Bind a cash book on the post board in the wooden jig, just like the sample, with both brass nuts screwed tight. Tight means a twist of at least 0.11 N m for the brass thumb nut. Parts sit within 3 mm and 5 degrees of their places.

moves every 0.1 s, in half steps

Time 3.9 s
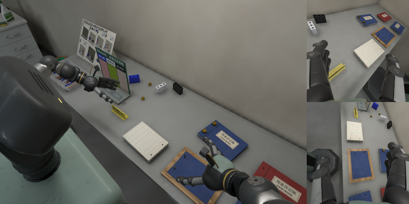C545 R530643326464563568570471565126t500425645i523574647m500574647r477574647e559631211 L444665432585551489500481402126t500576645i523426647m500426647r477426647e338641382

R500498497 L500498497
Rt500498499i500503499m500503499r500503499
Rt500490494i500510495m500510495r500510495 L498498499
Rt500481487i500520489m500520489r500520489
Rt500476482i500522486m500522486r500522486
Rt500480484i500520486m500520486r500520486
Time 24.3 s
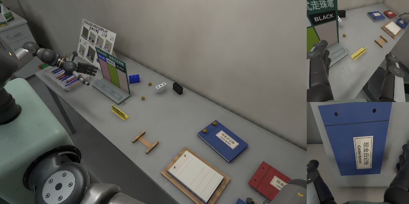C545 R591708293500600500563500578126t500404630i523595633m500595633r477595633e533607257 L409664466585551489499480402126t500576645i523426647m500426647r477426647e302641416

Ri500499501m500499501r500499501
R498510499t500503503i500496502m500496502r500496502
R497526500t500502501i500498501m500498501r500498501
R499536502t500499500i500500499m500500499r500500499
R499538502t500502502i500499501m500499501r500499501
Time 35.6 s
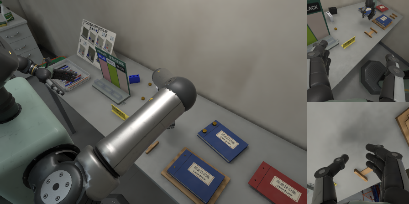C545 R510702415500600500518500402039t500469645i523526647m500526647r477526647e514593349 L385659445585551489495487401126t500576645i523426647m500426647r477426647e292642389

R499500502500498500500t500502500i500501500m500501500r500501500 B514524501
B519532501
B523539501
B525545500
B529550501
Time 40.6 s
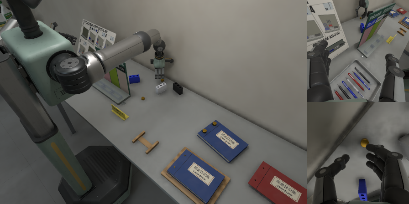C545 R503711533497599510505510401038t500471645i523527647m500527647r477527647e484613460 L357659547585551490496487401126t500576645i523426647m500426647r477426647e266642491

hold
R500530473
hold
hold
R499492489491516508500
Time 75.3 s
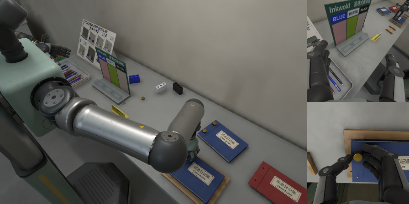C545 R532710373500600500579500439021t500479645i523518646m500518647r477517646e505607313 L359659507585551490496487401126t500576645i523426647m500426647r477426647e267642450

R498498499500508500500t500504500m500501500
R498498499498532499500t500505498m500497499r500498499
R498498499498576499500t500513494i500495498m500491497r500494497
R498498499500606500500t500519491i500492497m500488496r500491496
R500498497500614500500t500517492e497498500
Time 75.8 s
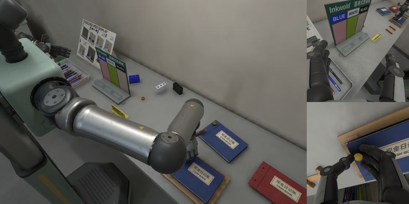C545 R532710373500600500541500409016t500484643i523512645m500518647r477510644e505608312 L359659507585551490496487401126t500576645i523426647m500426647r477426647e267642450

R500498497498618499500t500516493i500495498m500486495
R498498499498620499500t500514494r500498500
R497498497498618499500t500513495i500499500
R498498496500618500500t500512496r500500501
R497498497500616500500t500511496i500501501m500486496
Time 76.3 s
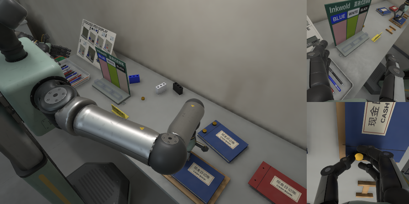C545 R533710373500600500437500422016t500485644i523507643m500519647r477506643e505608312 L359659507585551490496487401126t500576645i523426647m500426647r477426647e267641450

R497498497500618500500t500510496i500502501m500487496r500501501e502498501 Le499500502
R496498499498618499500t500509497m500489497r500502501
R494498500498616499500t500507497i500503501m500491497r500503501
R494500500500616500500t500506498i500503501
R496500499500618500500t500505498i500503501m500492498r500503501
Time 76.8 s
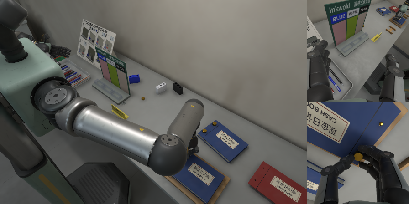C545 R533710373501600500402501521017t500483644i523510645m500518647r477509644e504609312 L359659507585552490496487401126t500576645i523426647m500426647r477426647e267641450

R494498500500616500500
R496498502500616500500m500492498e500498500
R496498502500616500500t500508497 Le502506501
R496498502500616500500r500499500
R496498502500616500500t500509497i500499500e503498500
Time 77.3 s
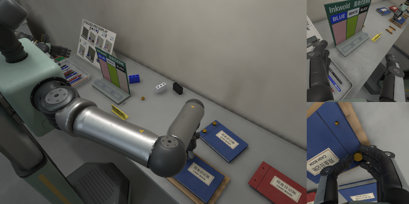C545 R532710373500600499473501596017t500482645i523512645m500517647r477510645e504610312 L359659507585551490496487401126t500576645i523426647m500426647r477426647e267642450

R497498503500618500500
R497498503500616500500m500492497
R497498503501618498500
R497498503501616498500t500508497
R500498503500618500500i500501500
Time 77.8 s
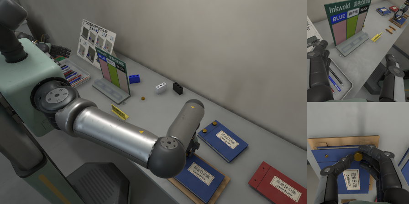C545 R532710373500600500574500568017t500483645i523511645m500517647r477510645e504610311 L359659507585552490496487401126t500576645i523426647m500426647r477426647e267642451

R500498503500618500500t500507498r500501500e503500503
R500498503501618498500
R499498502501592498500
R499498502500546500500
hold
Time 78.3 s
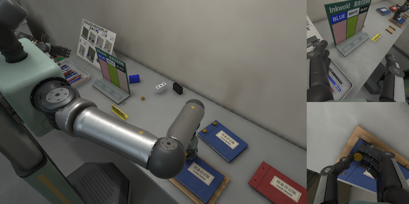C545 R532710373500600500599500489017t500483645i523512645m500517647r477510645e504611312 L359659507585551490496487401126t500576645i523426647m500426647r477426647e267642451

R500498500
hold
R500498500501498498500t500504499m500496499
R500498500501494498500t500501500m500499500
R500498500500470500500t500499500i500501500m500501500r500501500
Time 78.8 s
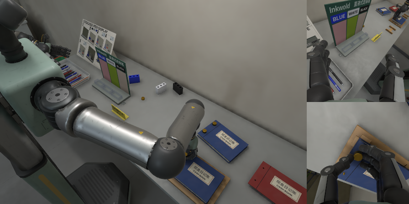C545 R532710373500600500600500493018t500482645i523512645m500518647r477510645e504611311 L359659507585551490496487401126t500576645i523426647m500426647r477426647e267642451

R500496500500428500500
R500496500500400500500t500499500i500502500m500501500r500502500e502492501
R498496499500390500500t500499499i500502500m500502500r500502500
R498496499500390500500t500496499i500506500m500505500r500506500
R497498497502388501500t500494499i500507501r500509501
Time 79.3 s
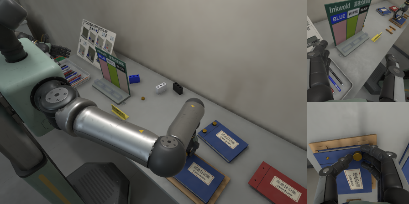C545 R532709373500600500564500577025t500479645i523516645m500521647r477515645e504610312 L359659507585551490496487401126t500576645i523426647m500426647r477426647e267642450

R498498499502388501500i500507501m500502499r500508501
R498500499500390500500t500498500i500505501r500506501e502494501
R498498499500388500500
R497498500500388500500
R497500500500388500500
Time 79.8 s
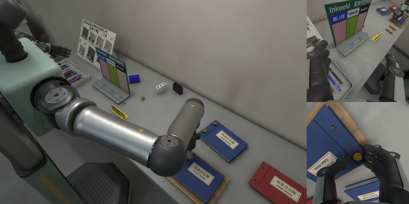C545 R532709373500600500467500594029t500475644i523522646m500522646r477522646e504609312 L359659507585551490496487401126t500576645i523426647m500426647r477426647e267642450

R498498499502390501500
R498498499502388501500e500494500
R498498499500388500500
R498498499500390500500
R498500499500388500500
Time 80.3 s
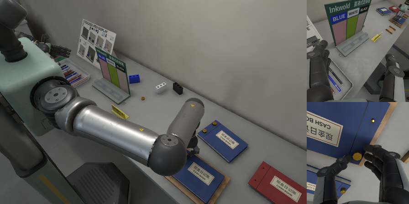C545 R532709373500600500402500519029t500476644i523522646m500522646r477522646e505609312 L359659507585551490496487401126t500576645i523426647m500426647r477426647e267641450

R498500499503390500500e500494500 Le499500502
R498498499502388501500
R498496499500390500500
R498498499501388498500
R498500499501386498500
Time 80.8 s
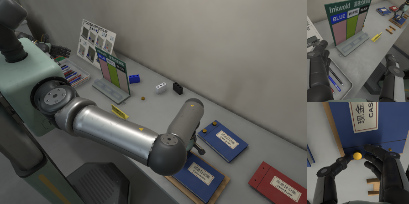C545 R532709373500600500434500425029t500476644i523522646m500522646r477522646e504608312 L359659507585551490496487401126t500576645i523426647m500426647r477426647e267641450

R500500497500390500500
R500502497500388500500e503492505 Le500502500
R498504499502390501500
R500500500502416501500
R498500499500456500500
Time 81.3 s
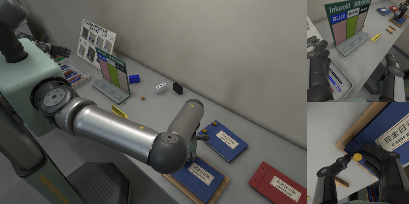C545 R532710373500600500517500402029t500476644i523522646m500522646r477522646e505607312 L359659507585551490496487401126t500576645i523426647m500426647r477426647e267642450

hold
hold
hold
R500498497500504500500t500502500i500498500m500497500r500498500
R501498498500506500500t500504500i500496500m500496500r500496500
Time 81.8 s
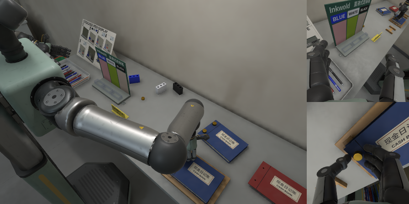C545 R532710373500600500518500402027t500476644i523521646m500521646r477521646e505607312 L359659507585551490496487401126t500576645i523426647m500426647r477426647e267642450

R500500500500506500500
R498500499500506500500t500504500i500496500m500496500r500496500
R498498499500506500500t500504500i500496500m500496500r500496500
R498498499500514500500t500504500m500496500
R498498499500554500500t500499500i500501500m500501500r500501500
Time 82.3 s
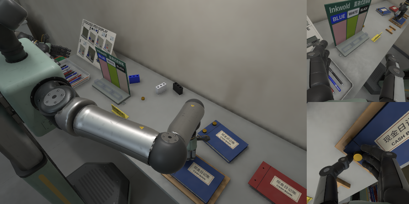C545 R532710373500600500505500400019t500481645i523515646m500517647r477516646e505607313 L359659507585551490496487401126t500576645i523426647m500426647r477426647e267642450

R498498499500594500500t500508497i500497499m500496498r500497499
R498500499498612499500t500516493i500493497m500491496r500493497
R498498499498618499500t500522490i500489496m500488496r500489496e501498498
R498498499498620499500m500487496r500492497
R498498499500616500500t500518492m500484495r500495498
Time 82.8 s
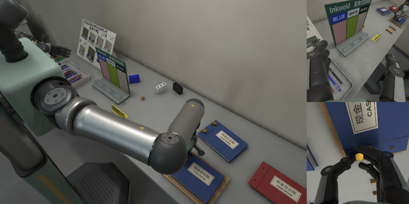C545 R533710373500600500415500447015t500487642i523506643m500520647r477507643e505608313 L359659507585551490496487401126t500576645i523426647m500426647r477426647e267641450

R494500498500616500500t500514494m500482494r500498500
R494500498500616500500t500512496i500500501
R493500499500616500500t500510496i500501501m500483494r500501501
R494502500499618502500t500508497i500502501m500485495r500502501e502500501
R494502500499616502500t500507497i500502501m500488496r500503501
